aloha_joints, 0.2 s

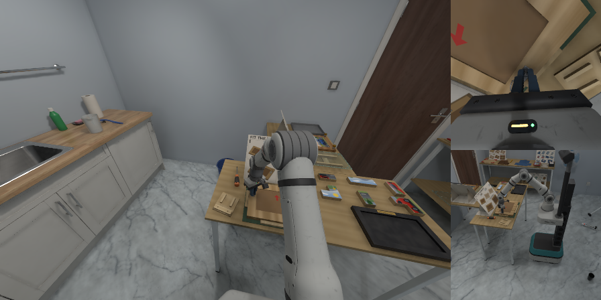R joints -11 42 97 0 41 -27, 617 113 842, 0 0 -100, -62 79 0, 9. Torso joints 480. Base. Camera 11 166 1531, 82 15 -55, 18 -98 0
[-0.199, 0.738, 1.692, 0.003, 0.708, -0.470, 0.08, 0.480, 0.000, 0.000, 0.000]

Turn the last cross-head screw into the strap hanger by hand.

[-0.197, 0.737, 1.696, 0.004, 0.706, -0.472, 0.05, 0.480, 0.000, 0.000, 0.000]
